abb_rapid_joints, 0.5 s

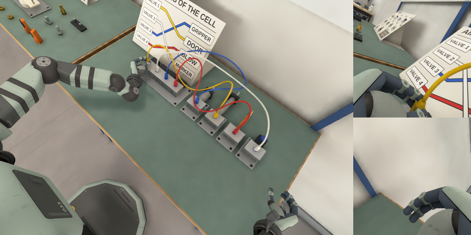R joints 96 91 90 111 35 26 6, 556 -446 170, 78 46 -43, 45 -88 -13, 30, tips 12 18 104, 20 61 105, 5 61 105, -8 34 56. L joints 83 32 77 83 33 84 43, 688 251 74, 98 -3 -19, -4 -100 -1, 8, tips 13 -31 103, 21 -49 107, 6 -53 106, -8 -36 47. Torso joints 674. Base. Camera 292 -237 738, 37 26 -89, 68 -73 7
T_ROB_R: MoveAbsJ [95.8,91.2,90.5,110.8,34.8,25.8,5.5], vmax, fine, tool0;
T_ROB_R: g_MoveTo 30.2;
T_ROB_R: Set_thumb [12.5,18.0,104.3];
T_ROB_R: Set_index [20.2,61.0,104.9];
T_ROB_R: Set_middle [5.3,60.6,105.1];
T_ROB_R: Set_ring [-8.2,33.5,55.7];
T_ROB_L: MoveAbsJ [83.0,32.5,76.9,83.2,33.3,84.2,43.3], vmax, fine, tool0;
T_ROB_L: g_MoveTo 7.5;
T_ROB_L: Set_thumb [13.2,-30.8,103.2];
T_ROB_L: Set_index [21.2,-49.3,106.6];
T_ROB_L: Set_middle [6.2,-52.6,105.7];
T_ROB_L: Set_ring [-8.3,-35.7,47.0];
Set_torso [674.1];
Set_base [0.0,0.0,0.0];

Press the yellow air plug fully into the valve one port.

T_ROB_R: MoveAbsJ [95.7,90.6,90.5,110.1,34.9,25.8,5.5], vmax, fine, tool0;
T_ROB_R: g_MoveTo 30.1;
T_ROB_R: Set_thumb [12.7,17.5,104.5];
T_ROB_R: Set_index [19.5,60.7,104.7];
T_ROB_R: Set_middle [5.1,61.1,105.2];
T_ROB_R: Set_ring [-8.2,33.2,54.9];
T_ROB_L: MoveAbsJ [82.4,31.4,75.5,81.9,32.6,82.8,43.5], vmax, fine, tool0;
T_ROB_L: g_MoveTo 0.0;
T_ROB_L: Set_thumb [17.2,-62.9,84.7];
T_ROB_L: Set_index [15.4,-26.5,95.7];
T_ROB_L: Set_middle [3.8,-31.6,94.6];
T_ROB_L: Set_ring [-8.2,-35.3,47.3];
Set_torso [673.0];
Set_base [0.0,-0.1,0.0];
